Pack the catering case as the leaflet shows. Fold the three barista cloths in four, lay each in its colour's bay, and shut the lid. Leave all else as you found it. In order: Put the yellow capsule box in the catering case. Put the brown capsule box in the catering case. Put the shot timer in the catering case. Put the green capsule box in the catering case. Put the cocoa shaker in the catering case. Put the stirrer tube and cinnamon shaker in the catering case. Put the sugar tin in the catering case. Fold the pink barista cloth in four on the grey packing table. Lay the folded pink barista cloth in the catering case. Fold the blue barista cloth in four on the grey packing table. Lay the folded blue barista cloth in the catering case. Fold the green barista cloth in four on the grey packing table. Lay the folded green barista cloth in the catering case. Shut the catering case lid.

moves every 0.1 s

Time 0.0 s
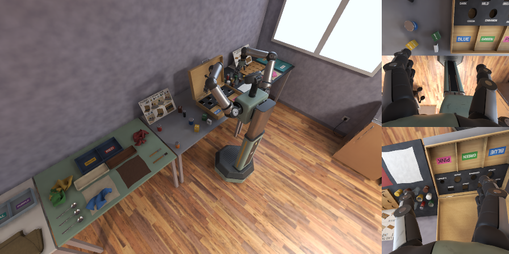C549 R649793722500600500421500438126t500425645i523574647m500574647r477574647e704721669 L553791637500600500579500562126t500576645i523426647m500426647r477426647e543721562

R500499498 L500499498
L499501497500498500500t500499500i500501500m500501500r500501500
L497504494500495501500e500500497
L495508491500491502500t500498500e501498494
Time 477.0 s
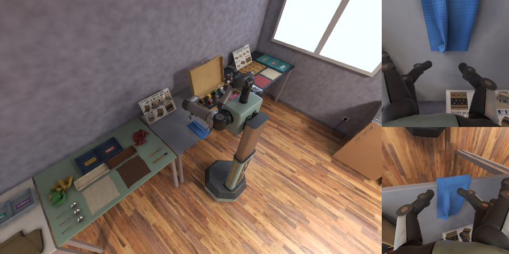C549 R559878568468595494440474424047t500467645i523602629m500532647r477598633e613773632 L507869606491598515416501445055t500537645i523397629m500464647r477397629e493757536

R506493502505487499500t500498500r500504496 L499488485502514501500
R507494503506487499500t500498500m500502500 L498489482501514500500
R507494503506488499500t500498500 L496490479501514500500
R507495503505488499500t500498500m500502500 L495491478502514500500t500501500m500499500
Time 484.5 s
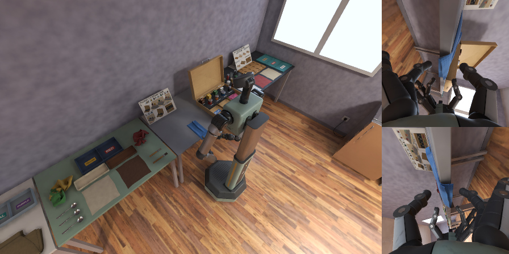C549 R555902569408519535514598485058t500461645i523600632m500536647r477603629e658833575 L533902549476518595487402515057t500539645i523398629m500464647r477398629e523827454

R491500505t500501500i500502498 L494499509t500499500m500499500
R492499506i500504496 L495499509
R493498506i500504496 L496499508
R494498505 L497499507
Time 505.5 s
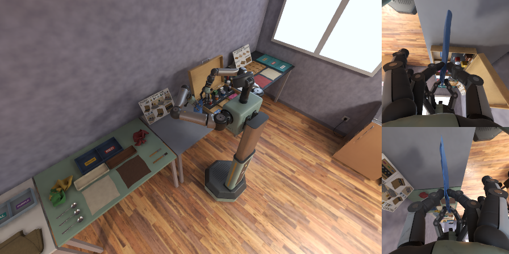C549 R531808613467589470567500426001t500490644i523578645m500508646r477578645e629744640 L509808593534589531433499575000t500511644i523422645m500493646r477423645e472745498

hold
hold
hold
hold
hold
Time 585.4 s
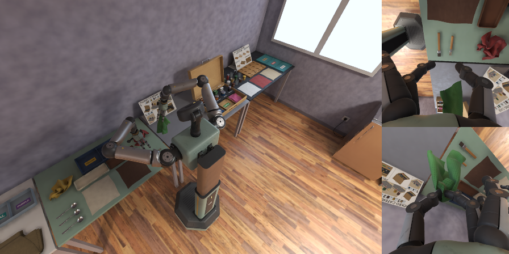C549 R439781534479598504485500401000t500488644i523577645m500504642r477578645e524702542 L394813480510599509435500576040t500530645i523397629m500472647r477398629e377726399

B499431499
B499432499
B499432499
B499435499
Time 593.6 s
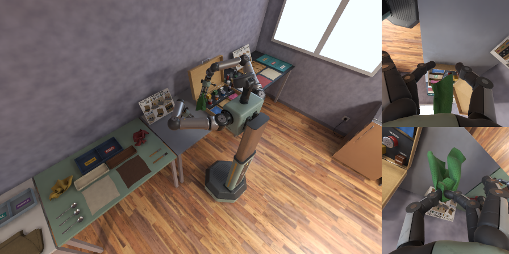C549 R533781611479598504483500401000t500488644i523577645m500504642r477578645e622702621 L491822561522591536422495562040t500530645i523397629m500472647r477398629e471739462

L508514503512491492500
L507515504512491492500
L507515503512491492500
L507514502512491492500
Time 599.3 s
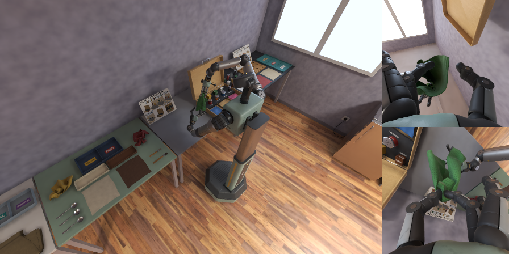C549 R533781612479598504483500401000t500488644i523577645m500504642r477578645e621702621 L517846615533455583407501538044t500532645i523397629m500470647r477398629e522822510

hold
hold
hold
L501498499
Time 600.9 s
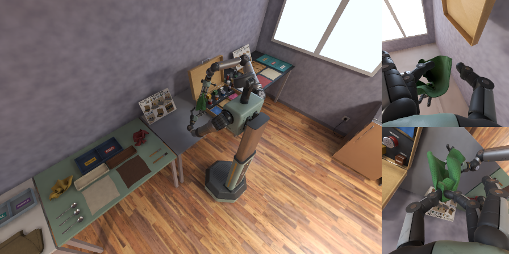C549 R533781612479598504483500401000t500488644i523577645m500504642r477578645e621702621 L517846615533455583407501538044t500532645i523397629m500470647r477398629e522821510

hold
hold
hold
hold
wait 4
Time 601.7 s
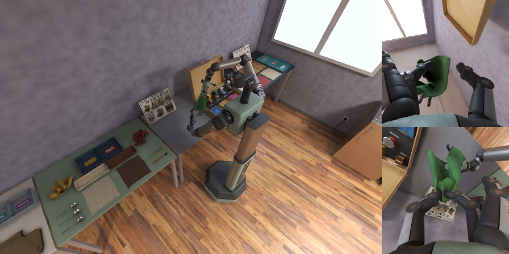C549 R533781612479598504483500401000t500488644i523577645m500504642r477578645e621702621 L517846615533455583407501538044t500532645i523397629m500470647r477398629e522821510

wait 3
Lt500498500m500501500
Lt500495500m500505500
Lt500495499i500501501m500507499r500501501
Lt500499500i500501500m500501500r500499500
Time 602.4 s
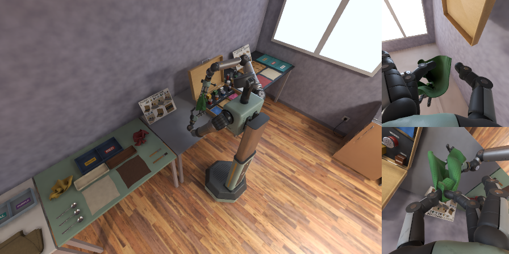C549 R533781612479598504483500401000t500488644i523577645m500504642r477578645e621702621 L517846615533455583407501538036t500528645i523398629m500475646r477398629e522821510

Lt500498500m500502500
Lt500493499i500501501m500510498r500502502
Lt500499500i500497498m500501500r500501501
Lt500497500m500502500
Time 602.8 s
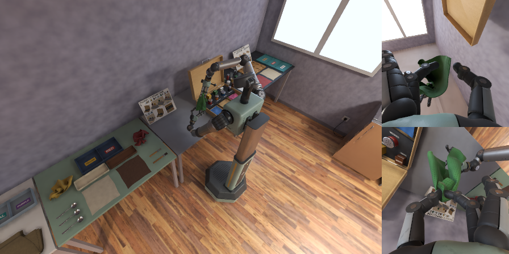C549 R533781612479598504483500401000t500488644i523577645m500504642r477578645e621702621 L517846615533455583407501538028t500525645i523400632m500479646r477399631e522821510

Lt500496500m500501501
Lt500494499i500499499m500509498r500500499
Lt500500501i500498498m500500501r500499499
Lt500498500m500501500r500499499
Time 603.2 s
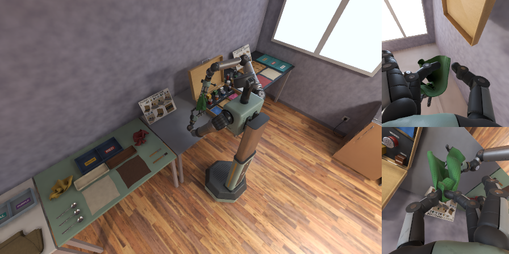C549 R533781612479598504483500401000t500488644i523577645m500504642r477578645e621702621 L517846615533455583407501538022t500522645i523400632m500482646r477398630e522821510

Lt500495499i500499499m500506499r500501501
Lt500499500i500497497m500500501r500499500
Lt500497500m500503500
Lt500497501i500497497m500502501r500499499
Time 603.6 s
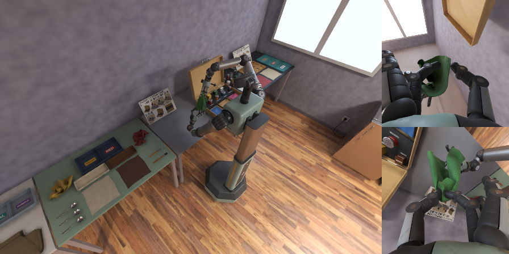C549 R533781612479598504483500401000t500488644i523577645m500504642r477578645e621702621 L517846615533455583407501538018t500520645i523400632m500484646r477397629e522821510

hold
Lt500499500m500502500
Lt500491497i500499499m500513495r500501501
Lt500499500i500496497m500501500r500498498
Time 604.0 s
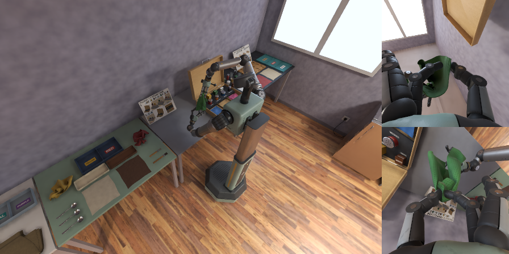C549 R533781612479598504483500401000t500488644i523577645m500504642r477578645e621702621 L517846615533455583407501538007t500515644i523401633m500491645r477400631e522821510

Lt500497499m500503499r500498498
Lt500493498i500499499m500508497r500501500
Lt500499501i500498498m500500502r500498498
Lt500498501m500501502
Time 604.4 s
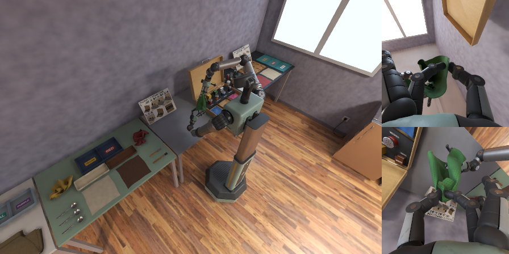C549 R533781612479598504483500401000t500488644i523577645m500504642r477578645e621702621 L517846615533455583407501538002t500512644i523399630m500493645r477402633e522821510

Lt500498501m500500502
Lt500497501m500504501
Lt500496500m500505500
Lt500495500m500505500
Lt500494500m500507499
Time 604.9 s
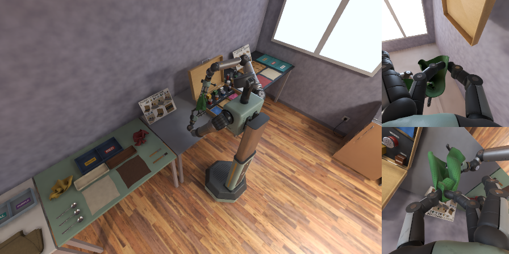C549 R533781612479598504483500401000t500488644i523577645m500504642r477578645e621702621 L517846615533455583407501538000t500511645i523397629m500493648r477400632e522821510

Lt500496500
Lt500490496i500502502m500516492r500498499
Lt500482491i500506505m500529483r500501501
Lt500476487m500536476r500505504
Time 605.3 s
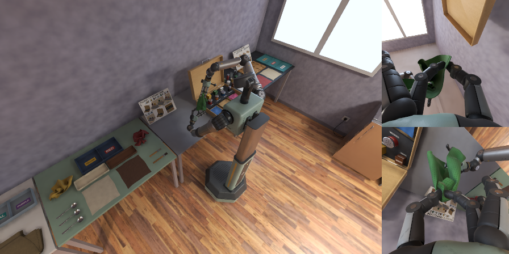C549 R533781612479598504483500401000t500488644i523577645m500504642r477578645e621702621 L517846615533455583407501538000t500509646i523399631m500494648r477400631e522821510

Lt500477487i500506505r500506505
Li500506505r500506505
Li500506505r500506505
Li500507505r500506504
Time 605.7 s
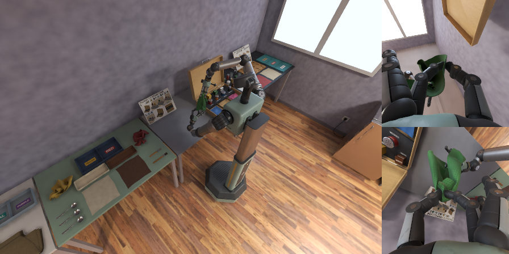C549 R533781612479598504483500401000t500488644i523577645m500504642r477578645e621702621 L517846615533455583407501538000t500508645i523406636m500495648r477406637e522821510

hold
Lr500503502
Li500503502r500504503
Li500504502r500505503
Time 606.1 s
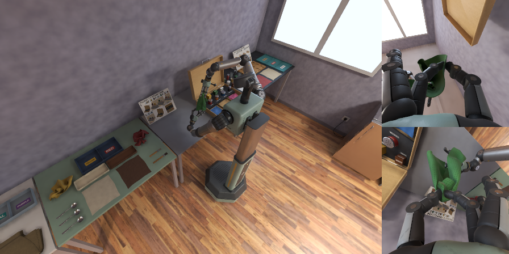C549 R533781612479598504483500401000t500488644i523577645m500504642r477578645e621702621 L517846615533455583407501538000t500508645i523412640m500495648r477412641e522821510

Lr500502501
Lr500499499
Li500503502r500501500
Li500504502
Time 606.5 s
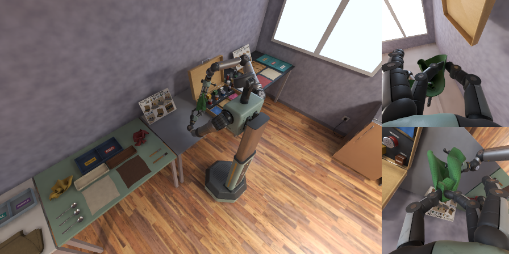C549 R533781612479598504483500401000t500488644i523577645m500504642r477578645e621702621 L517846615533455583407501538000t500508645i523416642m500495648r477414642e522821510

Lr500504502
L500495500500500501500i500501501r500504502
R503500500 L500491500498500503500i500502501r500504502e476490495
R505500501500500501500 L497489495495501504500i500501500e455479488
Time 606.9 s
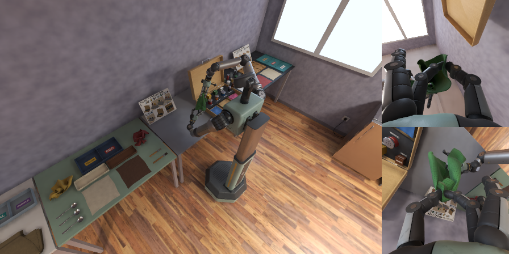C549 R534781612479598504483500401000t500488644i523577645m500504642r477578645e622702621 L517844616535458584407499538000t500508645i523419644m500495648r477419644e518820509

R505500502 L493490489492501504500i500499499r500503501
R506500502500500501500 L492489487490501504500i500500499
R508501502501500502500 L492486486488502505500i500502501r500502501
R508502503 L494483487487502506500i500503501e450449480
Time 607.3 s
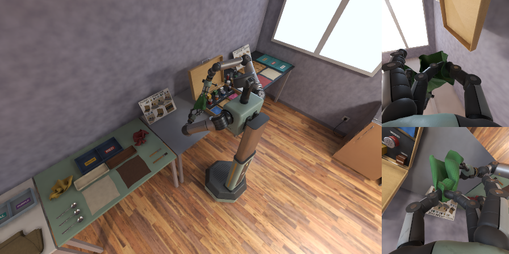C549 R536782613477597505483501401000t500488644i523577645m500504642r477578645e626702623 L513839611538474589408500539000t500508645i523420644m500495648r477421645e492802501

R509503504500500502500 L495481488486502507500i500503501r500501500e457448477
R508503504500500502500 L496480488486503507500r500501500e467451477
R508503504500499502500 L495479489487503507500e474454477
R507504504500499502500 L494480490487503507500e479458477
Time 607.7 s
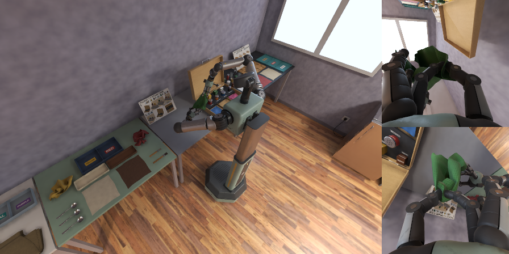C549 R539783616474596504484500401000t500488644i523577645m500504642r477578645e630704625 L510832606542497591409499542000t500508645i523423645m500495648r477422645e476780490

R507505504501500502500 L494481489486503507500e483461476
R506505504501500502500 L495479489487503507500e488463475
R506505503500500502500 L497478490487503507500e492466477
R507506503500500502500 L498478492486503506500e494469481
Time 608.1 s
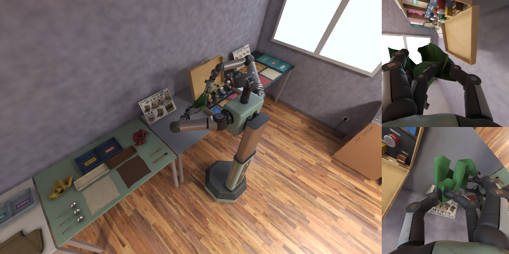C549 R541786617471596505484500401000t500488644i523577645m500504642r477578645e634706627 L508824601544519588411499545000t500507645i523423645m500494648r477422645e471764478

R507507503500500502500 L498480493486502507500e496472485
R506507503501500503500 L497480492486502507500e497470489
R506507503501500504500 L496477492487503507500e498467494
R506507503501500504500 L497477491487503508500
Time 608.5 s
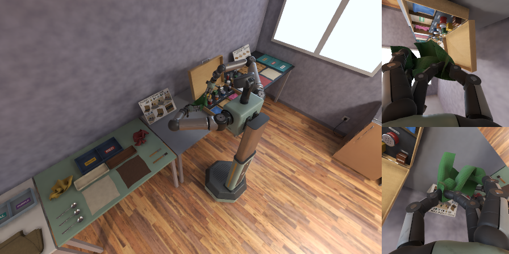C549 R543789619467594506484500401000t500488644i523577645m500504642r477578645e638709629 L506815598544540581412499548000t500507645i523423645m500494648r477422645e470751472

R505507502501500505500 L498476492487503509500
R506510501501500505500 L500478491486503509500
R506512501501500506500 L500476492486503509500
R506513502501500506500 L500475492487503508500
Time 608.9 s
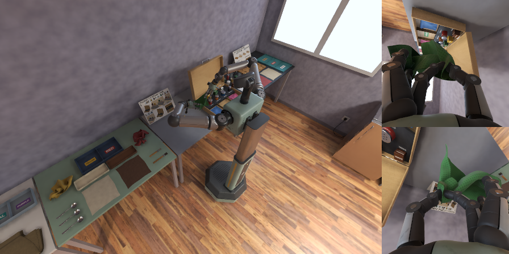C549 R544794620459591507484500401000t500488644i523577645m500504642r477578645e644714632 L505806593540561569414498551000t500507645i523423645m500494648r477422645e470737471

R505513502501500506500 L501475493487503508500
R505513500501500505500 L501474494487502509500
R505514500501500505500 L501474494487502509500e509464519
R504515500501500506500 L500474493486503508500e512463521
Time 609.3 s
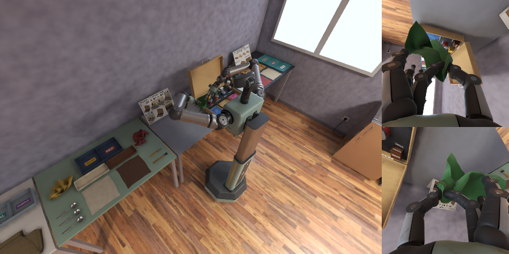C549 R545801621452588508484501401000t500488644i523577645m500504642r477578645e649719634 L504795590533577554416498555000t500507645i523423645m500494648r477422645e473724475

R504516500501500506500 L500473494486503508500
R505518500501500505500 L502472496487503509500
R504516500501500505500t500519491e509513503 L502474496488502508500
R503514499500499505500e507511502 L502477495489502506500
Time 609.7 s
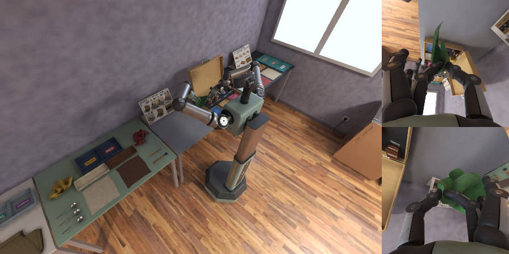C549 R547808621446584509484500401000t500488644i523577645m500504642r477578645e654726636 L504784588525589537418499557000t500507644i523423645m500494648r477422645e479709483

R502510498500500504500e505510502 L502482496492502505500
R502507499m500479489 L502488498494501504500
R501504499501500501500 L501494498
L501497499499501501500
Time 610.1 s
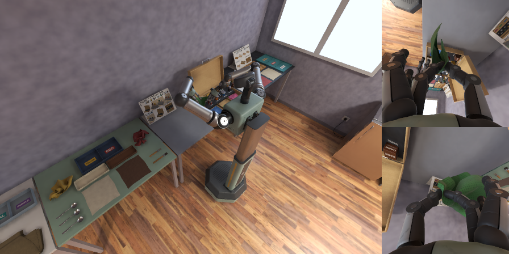C549 R547811621443582510484500401000t500488644i523577645m500504642r477578645e656729636 L505780587522593530419500559000t500507644i523423645m500494648r477422645e484703488

Rm500479488
hold
hold
hold
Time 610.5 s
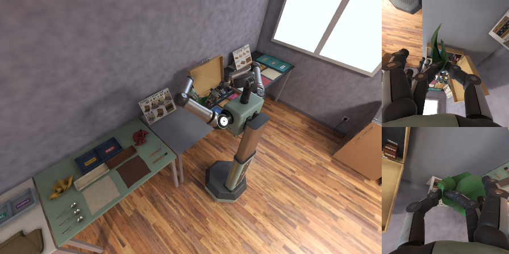C549 R547811621443582510484500401000t500488644i523577645m500503642r477578645e656729636 L505780587522593530419500559000t500507644i523423645m500494648r477422645e484702489

hold
R500499498 L500500499
L500501499
hold
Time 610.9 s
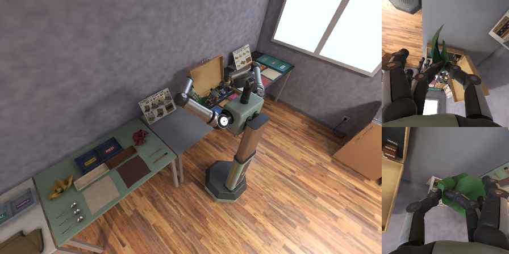C549 R547811621443582510484500401000t500488644i523577645m500503642r477578645e656729636 L505780587522593530419500559000t500507644i523423645m500494648r477422645e484702489

hold
hold
hold
hold
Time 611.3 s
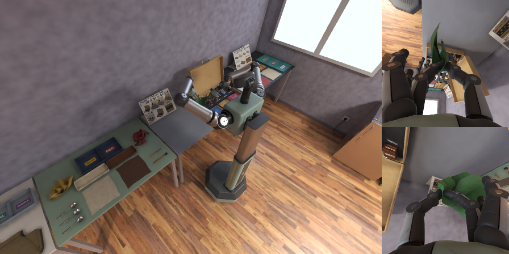C549 R547811621443582510484500401000t500488644i523577645m500503642r477578645e656729636 L505780587522593530419500559000t500507644i523423645m500494648r477422645e484703489

hold
hold
hold
hold
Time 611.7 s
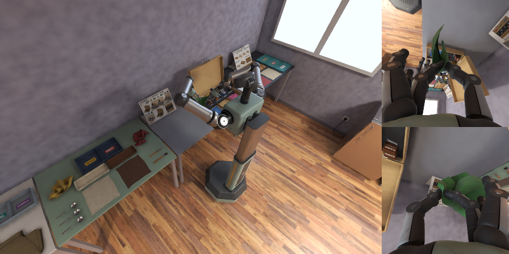C549 R547811621443582510484500401000t500488644i523577645m500503642r477578645e656729636 L505780587522593530419500559000t500507644i523423645m500494648r477422645e484703489

hold
hold
hold
hold
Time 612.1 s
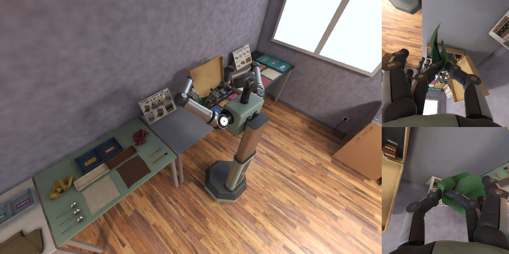C549 R547811621443582510484500401000t500488644i523577645m500503642r477578645e656729636 L505780587522593530419500559000t500507644i523423645m500494648r477422645e484703489

hold
hold
hold
hold
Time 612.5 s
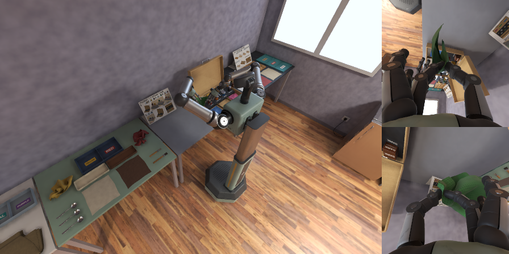C549 R547811621443582510484500401000t500488644i523577645m500503642r477578645e656729636 L505780587522593530419500559000t500507644i523423645m500494648r477422645e484703489

hold
hold
hold
hold
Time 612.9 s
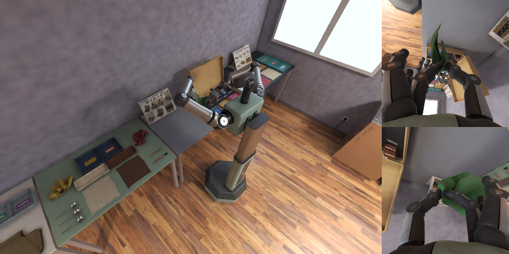C549 R547811621443582510484500401000t500488644i523577645m500503642r477578645e656729636 L505780587522593530419500559000t500507644i523423645m500494648r477422645e484703489

hold
hold
hold
Rt500518491m500481490
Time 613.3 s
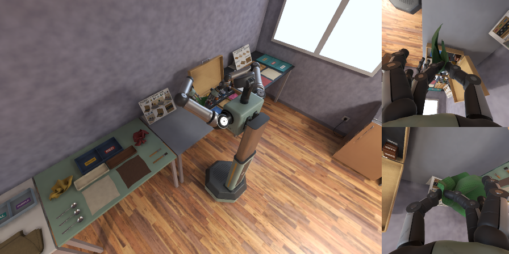C549 R547811621443582510484500401000t500488644i523577645m500503642r477578645e656729636 L505780587522593530419500559000t500507644i523423645m500494648r477422645e484703489

R501499498500500501500t500516492m500483491 L500498499
R502500498t500512494i500507497m500489495r500507497 L501497499
R502501499500500502500t500504498i500517491m500500501r500514492 L501496499
R502501500t500495500i500516491m500512504r500523485 L502496499
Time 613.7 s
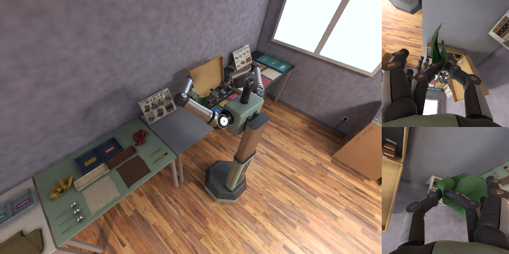C549 R547812621442581510484500401000t500487644i523588641m500505643r477586641e657730636 L504779587522593530419500559000t500507644i523423645m500494648r477422645e484702489

R503501500500500502500t500497501i500515490m500510504 L503497499
R503502499t500493501i500510492m500514503r500513490 L503497499
R503503498501500502500t500497501i500509492m500505502 L503496499
R504504498501499503500t500495500i500506495m500505500 L503496500
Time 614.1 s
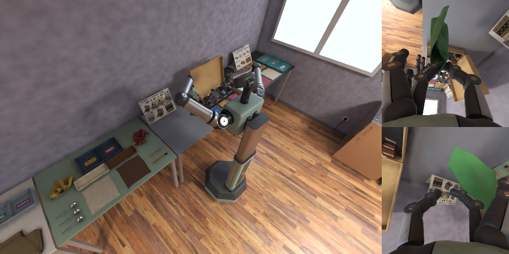C549 R548813621439579510484500401017t500483645i523600631m500517647r477602630e659732636 L505778587522593530419500559000t500507644i523423645m500494648r477422645e484702489

R504505498500498505500t500498500m500501500 L503496500
R505507498501498509500t500495500m500503500 L503496501499500501500
R506509498501497512500t500499500m500501500 L504496502498501501500
R508511498501496513500t500496500m500504500 L505496503498501501500
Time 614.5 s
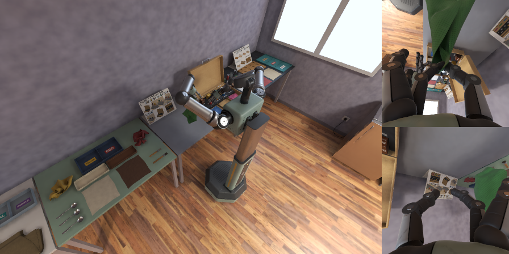C549 R550816620429570508488499401022t500479645i523603629m500519647r477602629e669740636 L506777588521594528420500560000t500507644i523423645m500494648r477422645e485700491

R508513497501496514500t500499500m500501500 L505496503498501502500
R508515497501497514500t500496500m500504500 L504497502498500502500
R509517496501496514500t500499500m500501500 L504497502498500501500
R508517494501496514500t500496500m500504500 L505496502499501501500
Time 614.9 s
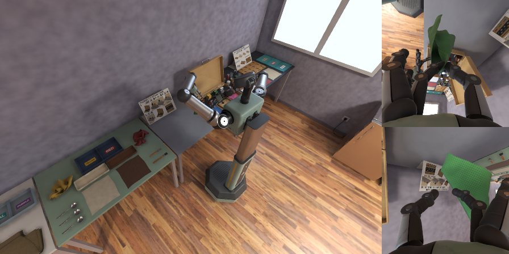C549 R553823619416554504494498400027t500477645i523603629m500522647r477602629e681751632 L508776590519595525420500560000t500507644i523423645m500494648r477422645e488698494

R508519493501496514500t500499500m500501500 L505496502499501502500
R509520493501496514500t500496500m500504500 L506496502498501502500
R510522494501497514500t500499500m500501500 L506496503
R510524493501497514500t500496500m500504500 L506496504498501501500
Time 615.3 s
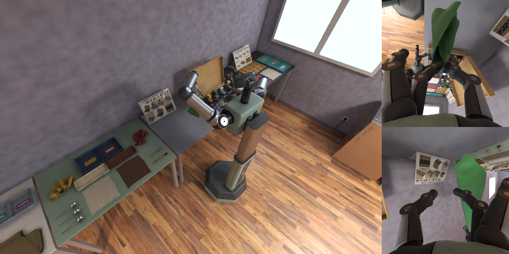C549 R557832617407536500499498400032t500474645i523603629m500524647r477602629e685761629 L511774592517596523421500561000t500507644i523423645m500494648r477422645e490696498

R509525492501497513500t500494500m500506500 L506496504
R509523493501497512500t500494500e495527496 L506497503499500501500
R508521493501497510500t500499500m500500499e495526496 L505497503499500502500
R505515494501498508500t500498500m500501500 L504497502
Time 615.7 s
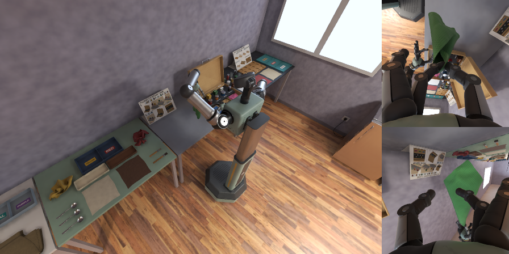C549 R560842614402521496504500400041t500470645i523603629m500528647r477602629e684772628 L513773594515597521421499562000t500507644i523423645m500494648r477422645e493695502

R502509496501499505500t500498500m500502500 L502497500
R501504497
R500501497500500501500m500502500
hold
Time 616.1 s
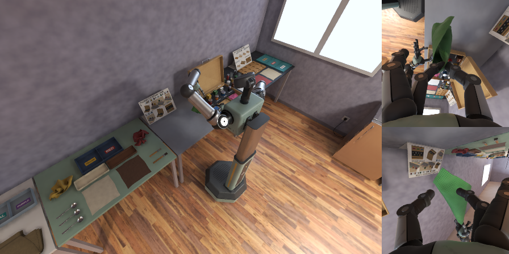C549 R561844613402517495505500400045t500468645i523603629m500530647r477602629e682775627 L513773594515597521421499562000t500507644i523423645m500494648r477422645e494695503

hold
hold
hold
hold
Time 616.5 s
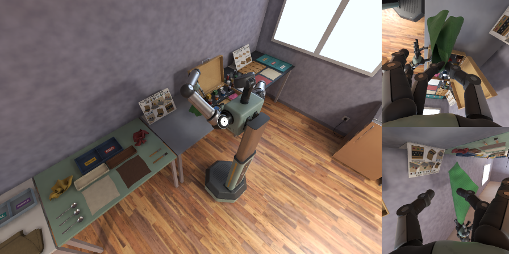C549 R561844614402517495505500400045t500468645i523603629m500531647r477602629e682775627 L513773594515597521421499562000t500507644i523423645m500494648r477422645e494695503

hold
hold
hold
R500499499
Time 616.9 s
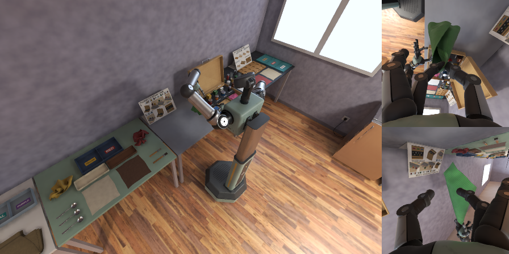C549 R561844614402517495505500400045t500468645i523603629m500531647r477602629e682775627 L513773594515597521421499562000t500507644i523423645m500494648r477422645e494695503

hold
hold
hold
hold
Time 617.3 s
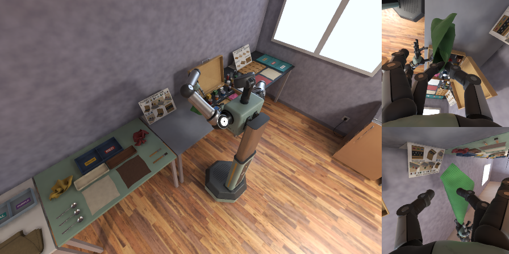C549 R561844614402517495505500400045t500468645i523603629m500531647r477602629e682775627 L513773594515597521421499562000t500507644i523423645m500494648r477422645e494695503

hold
hold
hold
hold
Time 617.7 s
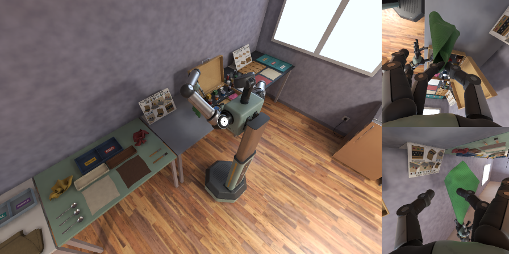C549 R561844614402517495505500400045t500468645i523603629m500531647r477602629e682775627 L513773594515597521421499562000t500507644i523423645m500494648r477422645e494695503

hold
hold
hold
hold
